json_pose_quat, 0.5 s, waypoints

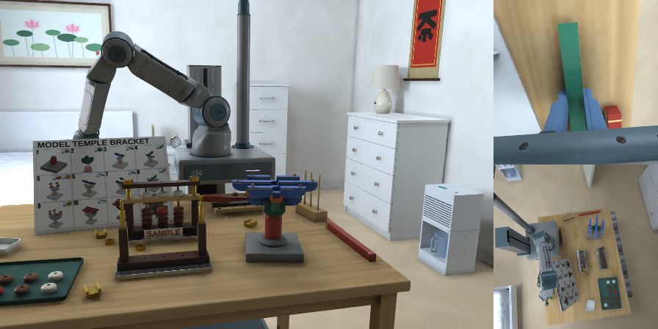R 20 -446 787, 0 0 -100, -100 1 0, 17. Base. Camera 1556 -215 1217, -95 22 -20, 23 97 1
{"arm": {"position": [0.020, -0.446, 0.787], "rotation": [0.003, 0.704, -0.710, -0.001], "gripper": 0.017}, "base": [0.000, 0.000, 0.000]}

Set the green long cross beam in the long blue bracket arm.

{"arm": {"position": [0.020, -0.446, 0.972], "rotation": [0.003, 0.704, -0.711, -0.001], "gripper": 0.010}}
